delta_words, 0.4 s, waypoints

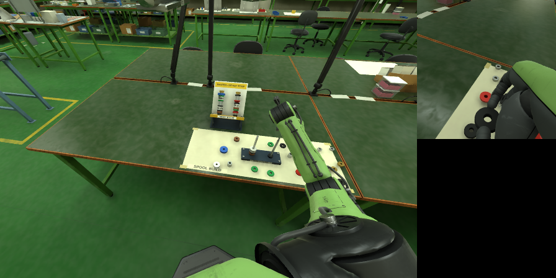R 373 513 518, 2 91 41, 100 1 -7, 16, tips 17 24 107, 17 67 108, 7 44 63, -10 43 56. Base. Head -18 48. Camera 663, 0 74 67, 100 0 0

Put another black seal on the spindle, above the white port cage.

R left 135 up 21 near 60 tipaway 2 ccw 25 close 15t501510496i502490496m500500500r500500501 B500500500 E501499
